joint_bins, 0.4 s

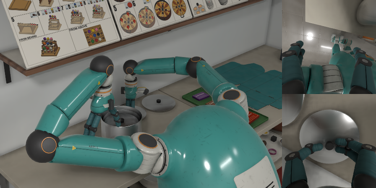R joints 114 54 -85 68 -83 81 83, 641 -208 14, 0 0 -100, -71 71 0, 28, tips 0 -23 130, 12 22 130, -12 22 131. L joints 135 102 -45 135 -34 112 -1, 245 264 296, 0 0 -100, 17 -99 0, 126, tips 0 75 145, 12 -74 147, -12 -74 147. Torso joints 353. Base. Camera -753 1033 1110, 64 -60 -47, -68 -73 1

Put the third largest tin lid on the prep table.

140 141 132 150 133 141 140 57 128 128 128 128 128 128 128 128 128 128 128 128 128 128 128 128 255 128 128 128 128 128 128 128 128 128 128 128 128 128
